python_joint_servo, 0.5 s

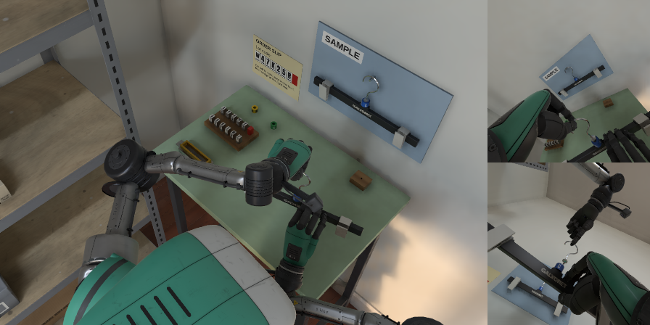R joints 83 31 -111 118 -66 -100 100, 507 -13 161, 100 4 3, -3 6 100, 18, tips 14 21 124, 20 55 126, 4 55 126, -13 54 122, -28 49 109. L joints 108 30 -65 118 50 -103 72, 503 20 291, 36 -1 -93, -93 3 -36, 0, tips 17 -40 125, 17 -53 126, 7 -45 63, -10 -43 56, -22 -42 51. Torso joints 195. Base. Camera -115 -176 1144, 54 29 -79, 48 -88 0
right.servo_j([1.449, 0.550, -1.937, 2.057, -1.152, -1.754, 1.751])
right.gripper.move(0.018)
right.move_thumb(0.014, 0.021, 0.124)
right.move_index(0.020, 0.055, 0.126)
right.move_middle(0.004, 0.055, 0.126)
right.move_ring(-0.013, 0.054, 0.122)
right.move_little(-0.028, 0.049, 0.109)
left.servo_j([1.892, 0.517, -1.143, 2.057, 0.868, -1.793, 1.263])
left.gripper.move(0.000)
left.move_thumb(0.017, -0.040, 0.125)
left.move_index(0.017, -0.053, 0.126)
left.move_middle(0.007, -0.045, 0.063)
left.move_ring(-0.010, -0.043, 0.056)
left.move_little(-0.022, -0.042, 0.051)
torso.move(0.195)
base.move(0.000, 0.000, 0.000)

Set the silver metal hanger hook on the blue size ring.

right.servo_j([1.403, 0.578, -1.896, 2.075, -1.187, -1.722, 1.733])
right.gripper.move(0.004)
right.move_thumb(0.016, 0.050, 0.115)
right.move_index(0.020, 0.037, 0.119)
right.move_middle(0.004, 0.049, 0.123)
right.move_ring(-0.012, 0.051, 0.121)
right.move_little(-0.027, 0.048, 0.109)
left.servo_j([1.887, 0.519, -1.146, 2.059, 0.865, -1.789, 1.265])
left.gripper.move(0.001)
left.move_thumb(0.020, -0.054, 0.120)
left.move_index(0.019, -0.039, 0.120)
left.move_ring(-0.010, -0.044, 0.055)
torso.move(0.197)
